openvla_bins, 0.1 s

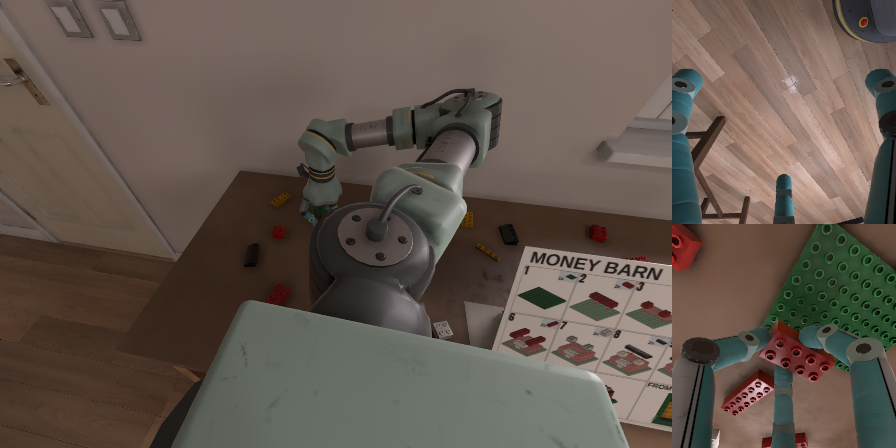R -33 -10 750, 0 68 73, 99 -12 12, 32, tips 0 -23 146, 21 12 147, -21 12 147. L -156 703 -221, 0 68 73, 21 -72 66, 142, tips 0 82 147, 71 -41 147, -71 -41 147. Base. Head -78 47. Camera 1364, 0 -68 -73

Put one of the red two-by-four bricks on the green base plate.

128 131 131 128 127 128 31 128 128 128 128 128 128 128 128 128 128 128 128 128 128 128 255 128 128 128 128 128 128 128 128 128 128 128 128 128 128
